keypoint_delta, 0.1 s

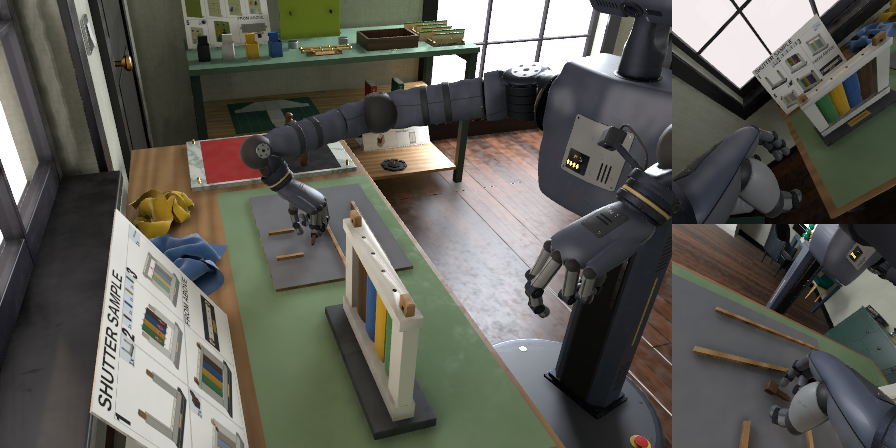R -62 686 1086, 0 100 0, 99 0 -14, 16, tips 15 25 124, 16 68 125, 6 43 74, -10 40 66, -22 39 60. L 281 446 544, 0 100 0, 96 0 26, 50, tips 15 -14 124, 24 -79 126, 7 -79 125, -10 -40 65, -21 -39 59. Base. Camera 718, 0 52 85, 100 0 0

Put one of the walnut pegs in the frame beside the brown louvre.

R507484508496500500505500500t500500500i500500500m500500500r500500500l500500500 L501500500504500501495500499t500500500i500500500m500500500r500500499l501500499 B500500500
